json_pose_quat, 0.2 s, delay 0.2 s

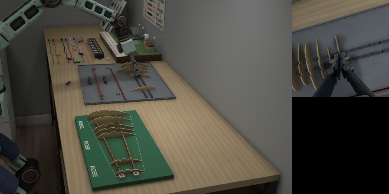R 716 203 889, 34 -3 -94, -6 -100 1, 2. Base. Camera 250 -1455 1537, 27 87 -42, 96 -28 3
{"arm": {"position": [0.716, 0.203, 0.889], "rotation": [0.008, 0.984, -0.030, 0.175], "gripper": 0.002}, "base": [0.000, 0.000, 0.000]}

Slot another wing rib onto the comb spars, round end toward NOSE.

{"arm": {"position": [0.712, 0.194, 0.922], "gripper": 0.000}}
